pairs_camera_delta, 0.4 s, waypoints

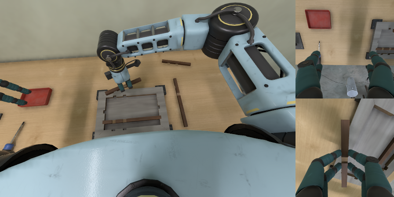R -112 -64 527, 0 39 92, 47 81 -35, 10, tips 19 -13 130, 19 13 130, -19 12 131, -19 -14 130. L -438 0 324, 0 41 91, 100 -9 4, 112, tips 19 66 131, 19 -66 131, -19 -66 131, -19 66 131. Base. Head -6 66. Camera 555, 0 -41 -91

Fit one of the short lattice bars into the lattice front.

R: position x=-40 y=+63 z=-11 rotation rx=+0.1 ry=-11.7 rz=-27.0 grip=-10 thumb thumb_x=+0 thumb_y=+13 thumb_z=-6 index index_x=+0 index_y=-21 index_z=-10 middle middle_x=+0 middle_y=-21 middle_z=-11 ring ring_x=+0 ring_y=+21 ring_z=-10 | L: position x=+0 y=+0 z=+0 rotation rx=+0.1 ry=+0.0 rz=+0.0 | base forward=+0 left=+0 turn_left=+0.0 | head pan=+0.2 tilt=-0.1
